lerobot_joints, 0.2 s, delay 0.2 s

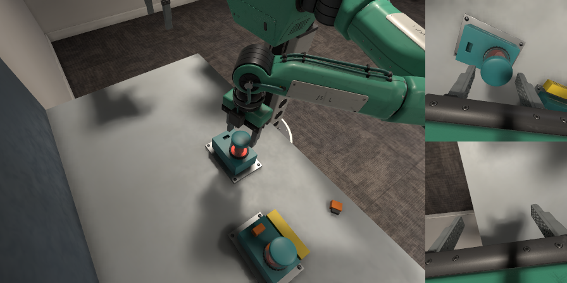R joints 97 38 -77 123 -77 101 -94, 439 -122 261, 0 0 -100, 0 100 0, 110. L joints 83 70 -83 123 89 -92 63, 469 337 142, -1 0 -100, -17 98 0, 66. Torso joints 643. Camera 751 578 621, -35 -46 -82, -80 60 1
{"right_j1.pos": 96.5, "right_j2.pos": 38.3, "right_j3.pos": -77.4, "right_j4.pos": 122.9, "right_j5.pos": -76.5, "right_j6.pos": 101.1, "right_j7.pos": -93.6, "right_grip.pos": 100, "left_j1.pos": 83.5, "left_j2.pos": 69.7, "left_j3.pos": -82.6, "left_j4.pos": 122.7, "left_j5.pos": 88.8, "left_j6.pos": -92.4, "left_j7.pos": 62.7, "left_grip.pos": 60, "t1.pos": 643.3}

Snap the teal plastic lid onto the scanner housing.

{"right_j1.pos": 96.5, "right_j2.pos": 38.3, "right_j3.pos": -77.4, "right_j4.pos": 122.9, "right_j5.pos": -76.5, "right_j6.pos": 101.1, "right_j7.pos": -93.6, "right_grip.pos": 100, "left_j1.pos": 82.3, "left_j2.pos": 69.8, "left_j3.pos": -83.1, "left_j4.pos": 122.6, "left_j5.pos": 87.8, "left_j6.pos": -91.3, "left_j7.pos": 62.6, "left_grip.pos": 60, "t1.pos": 643.3}
